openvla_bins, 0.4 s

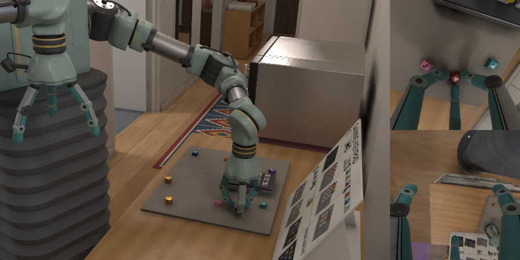R -276 -10 963, -4 92 38, 65 -27 71, 142, tips 0 -82 147, 71 41 147, -71 41 147. L 115 197 1264, -4 92 39, 88 -15 45, 25, tips 0 20 146, 18 -10 146, -18 -10 146. Base. Camera 690, 4 -92 -38

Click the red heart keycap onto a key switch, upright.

128 128 128 128 128 128 255 128 128 128 128 128 128 128 128 128 128 129 128 128 128 128 34 128 124 129 125 130 129 131 129 129 128 128 128
